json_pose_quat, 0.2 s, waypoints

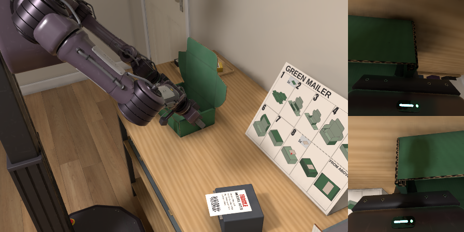R 522 -97 25, 56 6 -83, -11 99 0, 9. L 495 137 25, 56 10 -83, -12 99 3, 11. Base. Camera 67 -1075 860, 27 76 -59, 92 -38 -6
{"right": {"position": [0.522, -0.097, 0.025], "rotation": [0.293, -0.055, 0.954, 0.015], "gripper": 0.009}, "left": {"position": [0.495, 0.137, 0.025], "rotation": [0.294, -0.053, 0.954, 0.034], "gripper": 0.011}, "base": [0.000, 0.000, 0.000]}

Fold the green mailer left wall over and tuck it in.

{"right": {"position": [0.521, -0.097, 0.014], "rotation": [0.304, -0.057, 0.951, 0.015], "gripper": 0.000}, "left": {"position": [0.494, 0.138, 0.007], "rotation": [0.297, -0.051, 0.953, 0.041], "gripper": 0.009}}
